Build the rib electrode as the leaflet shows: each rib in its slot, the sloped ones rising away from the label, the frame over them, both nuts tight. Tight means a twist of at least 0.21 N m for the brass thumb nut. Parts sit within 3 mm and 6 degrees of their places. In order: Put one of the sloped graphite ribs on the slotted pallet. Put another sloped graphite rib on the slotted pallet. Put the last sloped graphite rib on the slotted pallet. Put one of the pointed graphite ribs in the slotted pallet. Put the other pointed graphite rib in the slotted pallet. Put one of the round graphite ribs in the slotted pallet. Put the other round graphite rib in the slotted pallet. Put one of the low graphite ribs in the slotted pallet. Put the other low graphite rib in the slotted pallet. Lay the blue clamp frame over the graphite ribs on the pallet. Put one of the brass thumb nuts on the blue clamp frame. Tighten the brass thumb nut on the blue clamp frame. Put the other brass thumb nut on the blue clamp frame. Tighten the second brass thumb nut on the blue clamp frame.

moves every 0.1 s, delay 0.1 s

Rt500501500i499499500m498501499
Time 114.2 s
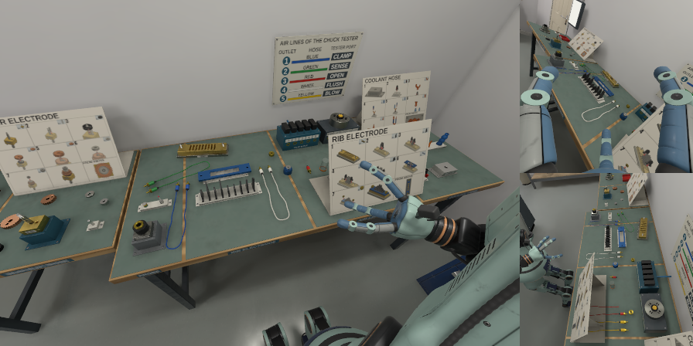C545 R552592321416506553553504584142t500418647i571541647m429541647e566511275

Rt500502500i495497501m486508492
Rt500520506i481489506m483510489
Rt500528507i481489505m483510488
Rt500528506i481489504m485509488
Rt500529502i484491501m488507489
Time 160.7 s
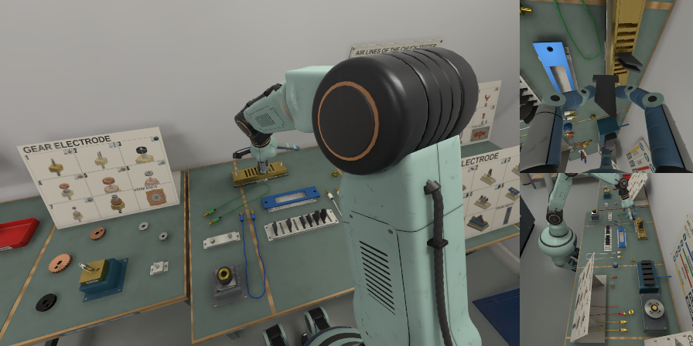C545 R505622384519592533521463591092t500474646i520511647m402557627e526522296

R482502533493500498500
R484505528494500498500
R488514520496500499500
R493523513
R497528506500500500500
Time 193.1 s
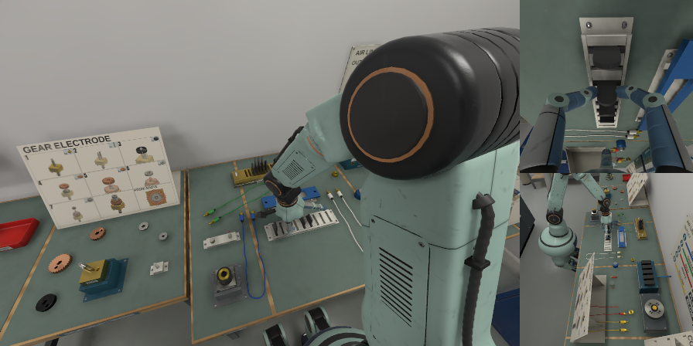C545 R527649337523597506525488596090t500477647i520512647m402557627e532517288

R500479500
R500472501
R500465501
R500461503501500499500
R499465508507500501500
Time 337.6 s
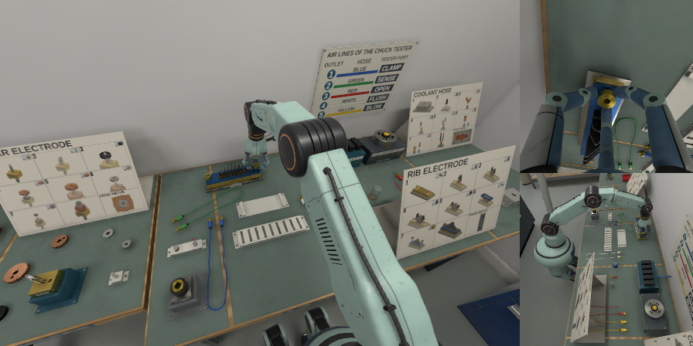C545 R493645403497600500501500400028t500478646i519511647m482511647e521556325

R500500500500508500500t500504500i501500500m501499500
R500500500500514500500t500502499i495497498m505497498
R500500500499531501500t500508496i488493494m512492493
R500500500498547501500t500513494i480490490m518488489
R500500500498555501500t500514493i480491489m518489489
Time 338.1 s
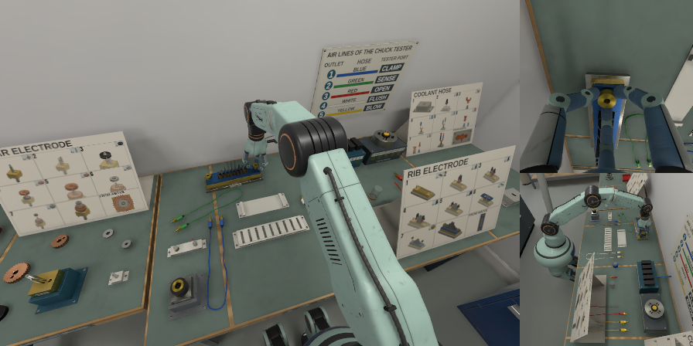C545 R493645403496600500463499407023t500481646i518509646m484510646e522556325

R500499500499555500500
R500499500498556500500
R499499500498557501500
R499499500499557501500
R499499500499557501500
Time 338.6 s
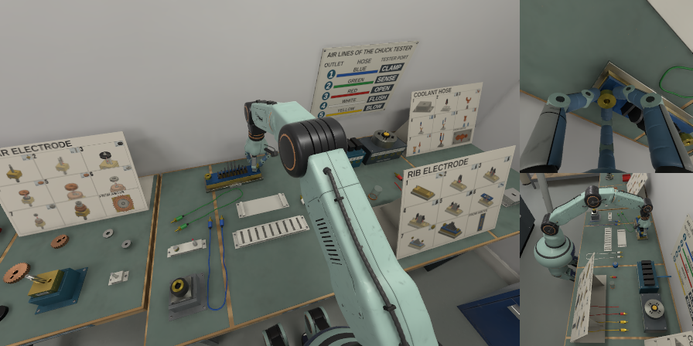C546 R493645403497600500403497476022t500481646i518509646m484510646e521556325

R499499500498557501500
R499499500498556501500
R499499500498556501500
R499499500499556501500
R499499500499557501500
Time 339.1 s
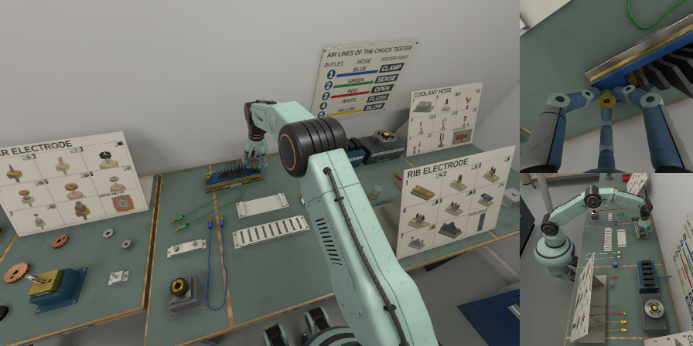C546 R493645403497600500432498573022t500481646i517509646m484509646e521556325

R499499500498556501500
R499499501498557501500t500513494i481493490m517489490
R499499501499556501500
R499499500499557501500
R499499500499556501500
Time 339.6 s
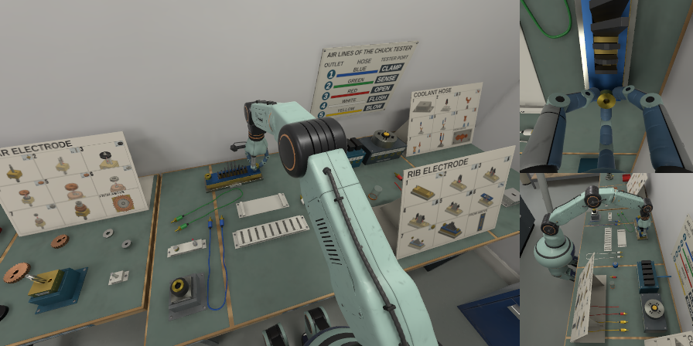C545 R493645403497600500532501595022t500481646i517509646m484509646e521557325

R499499501499556501500
R499499501499556501500
R499499501499556501500
R500499501499557501500i482491490m519491490
R500499501499556501500
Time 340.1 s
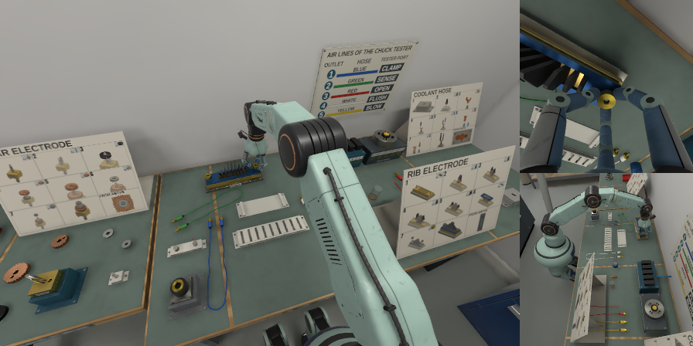C545 R493645403497600500600503507022t500481646i516511646m483509646e521556325

R500499500499556501500
R500499500498557501500
R500499501498552501500
R500500500499532500500
R500499500500511500500
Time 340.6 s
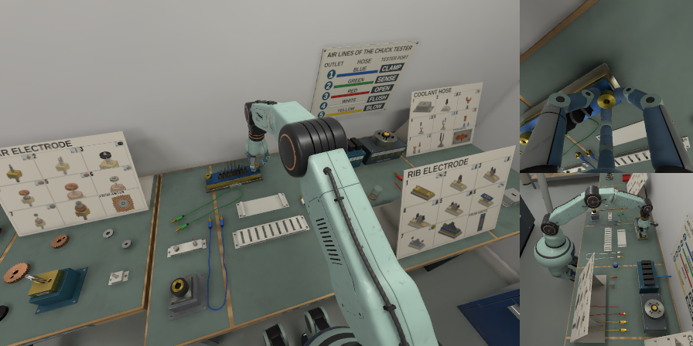C546 R493645403497600500564502424022t500481646i516510646m483509646e521557325

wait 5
Ri482490490m519491490
hold
hold
R500498500500501500500t500506497i491495495m510495495
R500498500500498500500t500501500i499500500m500499500
R500499500501477500500t500498500i502501500m498501500
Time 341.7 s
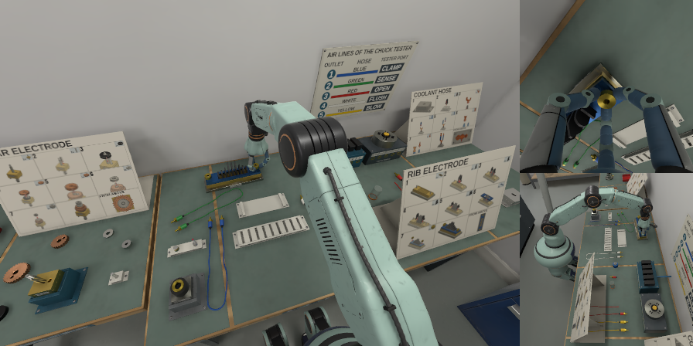C546 R493645403497600500557502418023t500481646i517510646m483510646e521557325

R500499500502455500500t500496500i503502500m497502500
R500500500502445499500
R500500500502442499500t500498500
R500500500501442499500m498501500
R500500500501442499500t500499500i501500500m498501500
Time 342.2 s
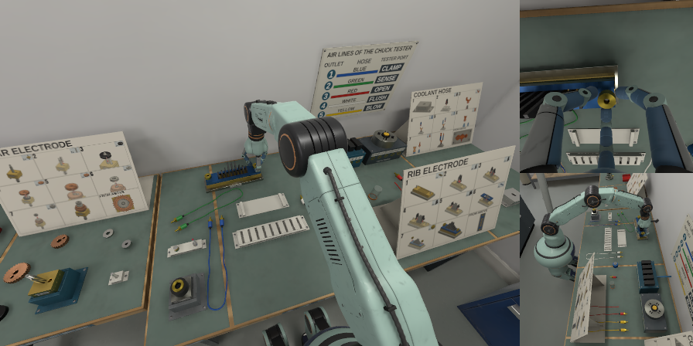C545 R493645403497600501598503481031t500477646i520512646m480511646e521556325

R500501500502442500500t500498500i502500500
R500500500502441500500m499501500
R500500500502442499500t500499501
R500500500502442499500
R500500500501442499500
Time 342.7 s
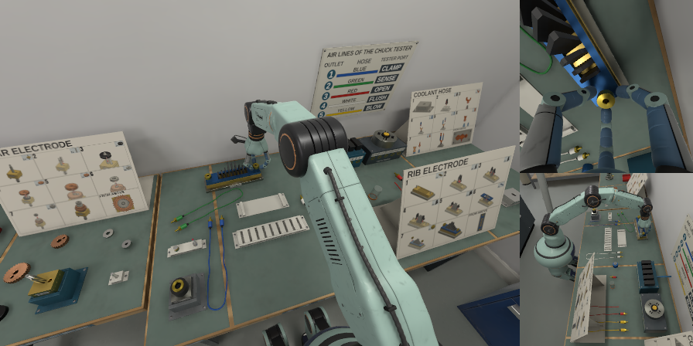C545 R493645403497600501552501586035t500475646i522512646m478513647e521556324

R500500500501443499500
R500500500502441499500
R500500500502442499500
R500500500501443499500
R500500500501443499500
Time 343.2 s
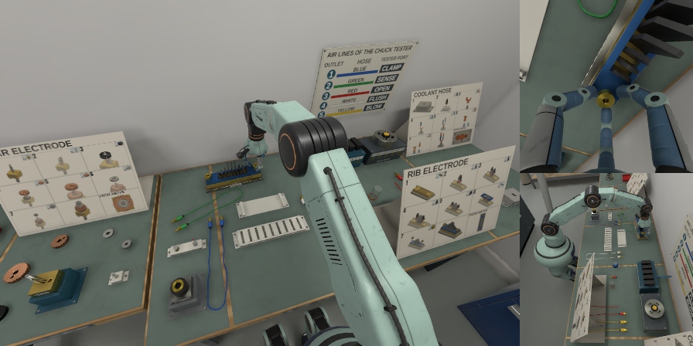C545 R493645403497600501457498590035t500475647i522512646m478513647e521556325

R500500500502442500500
R500500500502442500500
R500500500502442499500
R500500500502443499500
R500500500501443499500
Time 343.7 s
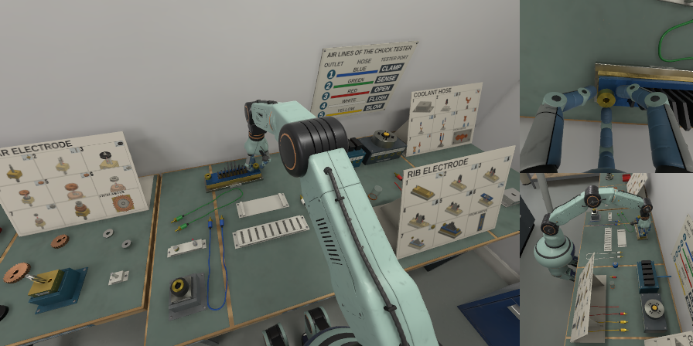C545 R493645403496600501400496502035t500475647i522512646m478513647e521556325

R500500500502443499500
R500500500502442499500
R500500500502442499500
R500500500502443499500
R500500500502446499500
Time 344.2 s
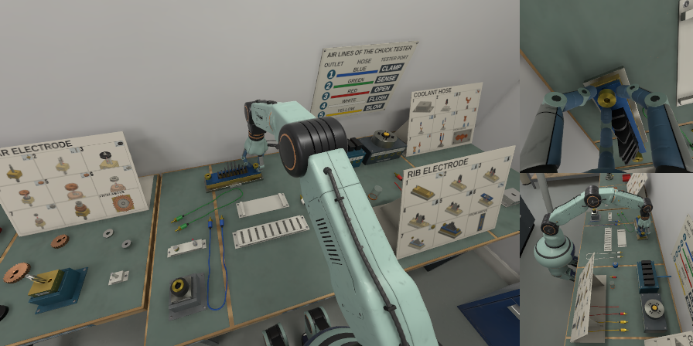C545 R493645403497600500462499407035t500475647i522512646m478513647e521556325

R500500500501467500500
hold
R500500500500498500500
hold
hold
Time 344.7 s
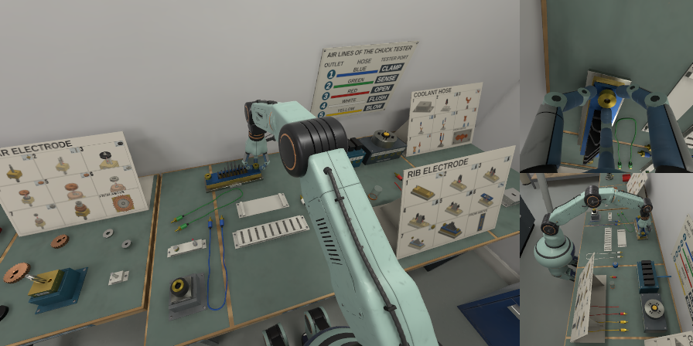C545 R493645403497600500502500400035t500475647i522512646m478513647e521556325

hold
hold
hold
R500501500
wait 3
R500500500500501500500t500506500i491495500m509495500
R500500500500502500500
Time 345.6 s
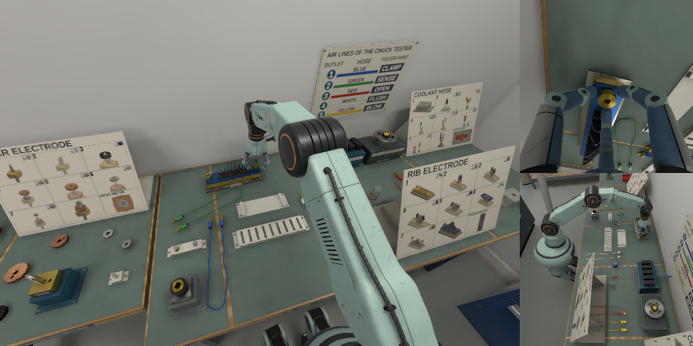C545 R493645403497600500502500400034t500475647i522512646m478513647e521556325

R500500500500503500500t500506500i496498500m505497500
R500500500500504500500t500506499i501501499m501500499
R500501500500507500500t500511495i485492492m514492492
R500500500499514500500t500519489i473485483m526485483
R500500500499528500500i473485484m525484484
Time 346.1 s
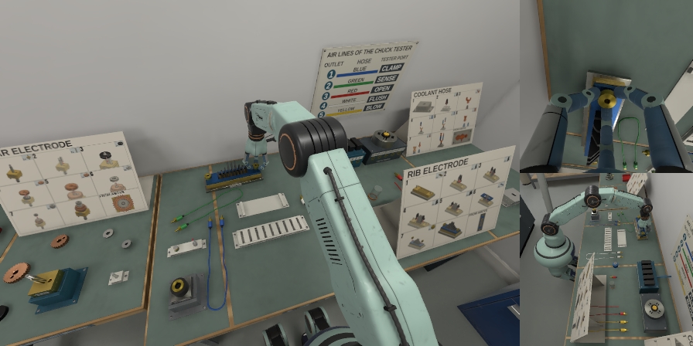C546 R493645403497600501494501400024t500481647i519510647m483510647e521556325

R500500500499541501500t500518490i474487484
R500499500499546501500t500520489i471486482m527483482
R500499500498548501500t500524487i468485478m530482478
R499499500498549500500t500526484i465483474m533480474
R499499500499546500500t500527483i463482472m534479472
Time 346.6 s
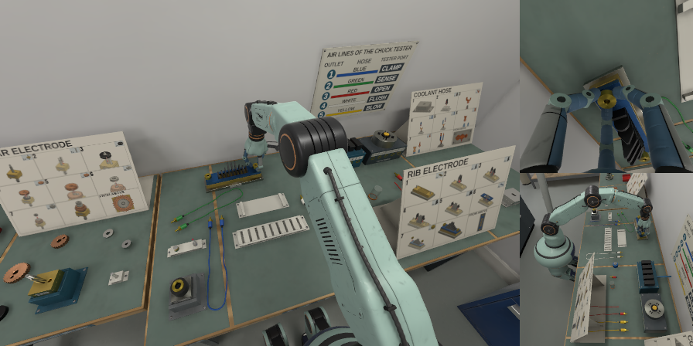C546 R493645403497600500423497437021t500482646i518508646m485510646e521557325

R499499500499536501500i463483473
R499499500499525501500
R499499500499520500500
R499499500500519500500
R499499500500519501500
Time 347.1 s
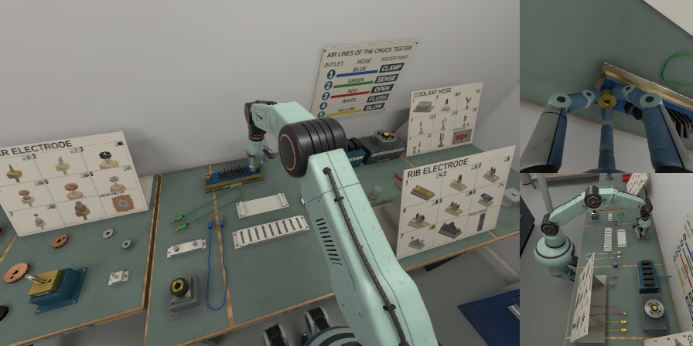C546 R493645403497600500401497485021t500482646i517508646m485510646e521557325

R499499500499520501500
R499499500499519500500
R498499500500519500500
R498499500500520501500
R499499500499520501500
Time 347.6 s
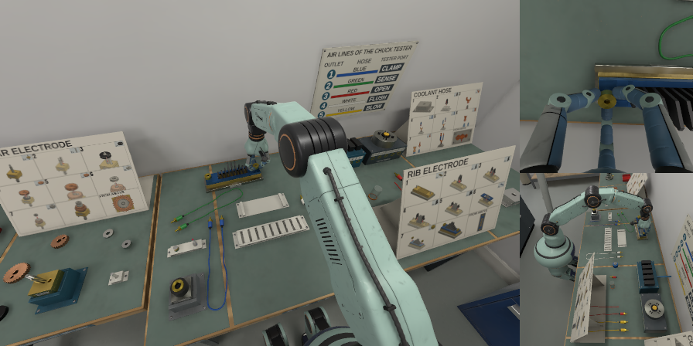C546 R493645403497600500403497522021t500482646i517508646m485510646e521556325

R499499500499519500500i461486473m532477473
R498499499500519500500
R499500499500493500500i459490472m528474474
hold
Ri459490472m528473473
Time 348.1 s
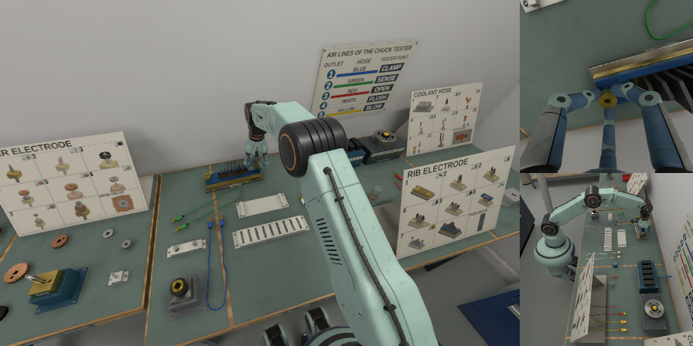C546 R493645403497600500409497542021t500483645i520506646m488513646e521557325

hold
Rt501526484i459489471
R499500500500503500500
R500500500500509500500
R500500500500510501500t501526484i458491471m529472472
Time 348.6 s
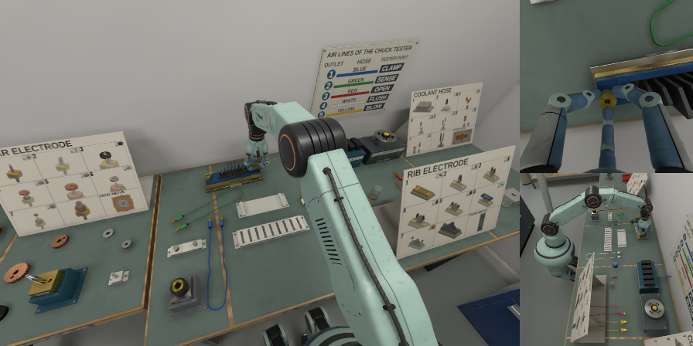C545 R493645403497600500410497543021t500483645i519507646m487512646e521557325

R499500500500506500500
hold
R499500500500501500500
R500500500
Rt500514493i478491488m517486489
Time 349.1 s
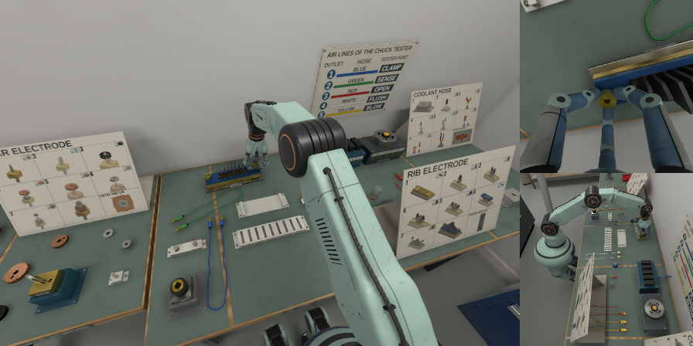C545 R493645403497600500412497547021t500482645i517510646m486511646e521557325

R499499499t500499500i500499500m501500500
Rt500498500i502500500m498501500
Rt500497500i503502500m497502500
Rt500497500i503502500m497501500
hold
Ri502501500
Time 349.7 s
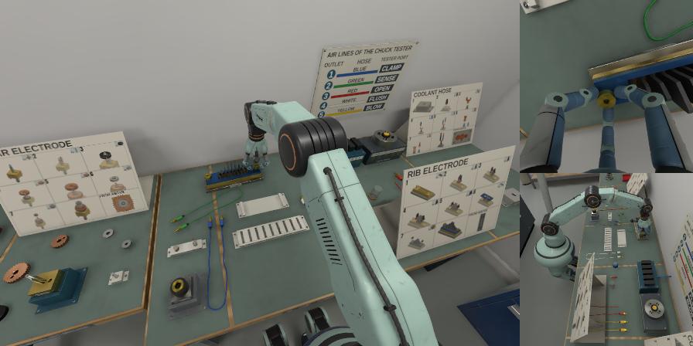C545 R493645403497600500412497547029t500478646i520511647m483514647e521556325

R500497500t500499500i501501500m497500500
R500491500m496500500
R500486500t500498501
R501484500m498500500
R501484500
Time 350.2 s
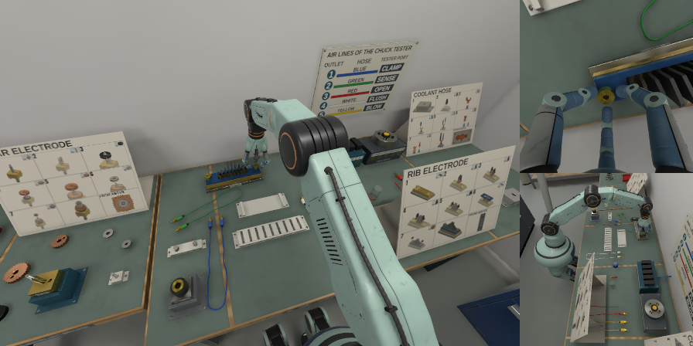C545 R493642403497600500412497547034t500476646i522512647m479513647e522555324

R500485500m499499500
R500489500
hold
R500499500
hold
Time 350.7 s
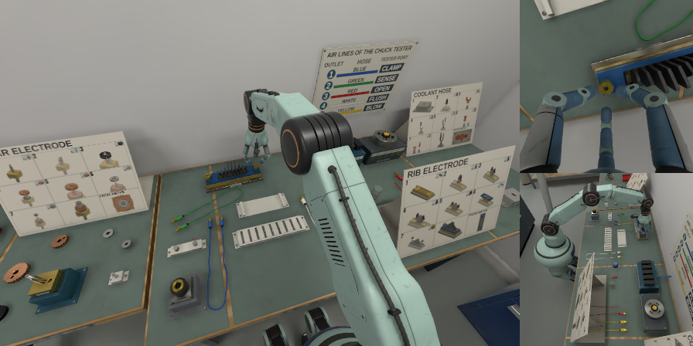C545 R493635403497600500412497547035t500475647i522512647m478512647e522553323

hold
R500492500t500489500i510506500m491506500
R501482499501500501500t500482500i515509500m485509500
R502473494506500502500
R504469487512500504500
R507469478515500505500
